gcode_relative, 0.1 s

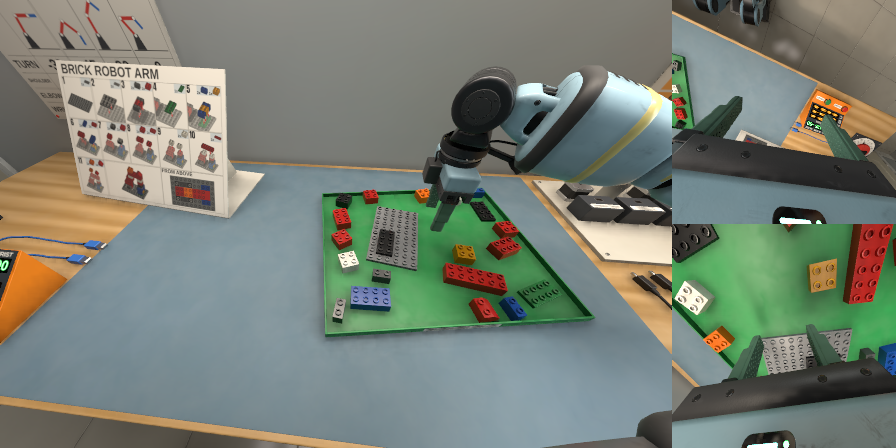R 559 -237 56, 0 1 -100, -97 25 0, 61. L 333 349 319, 0 0 -100, 0 100 0, 110. Base. Head -5 45. Camera 244 -8 363, 70 -6 -71, -9 -100 0

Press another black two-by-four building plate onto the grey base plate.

T1 G91 G1 X7.6 Y-25.6 Z0.3 A-0.2 B-0.2 C1.5 S60.6
